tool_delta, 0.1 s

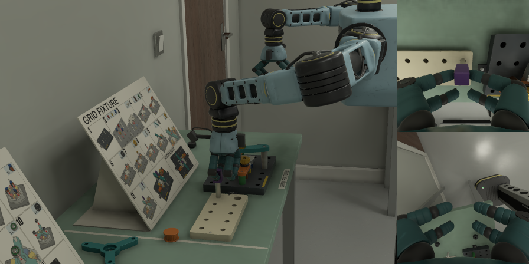R 240 446 1932, 0 100 0, 87 0 -49, 30, tips 19 -23 109, 19 23 109, -19 23 109, -19 -22 109. L 42 537 1291, -1 100 0, 26 0 97, 16, tips 19 15 110, 19 -18 110, -19 -13 109, -19 15 109. Base. Camera 596, -1 30 95, 100 5 0

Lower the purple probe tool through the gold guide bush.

R500500500t500500500i500500500m500499499r500500500 L500500500500500500486t500498499i500503498m500502499r500499499 B500500500
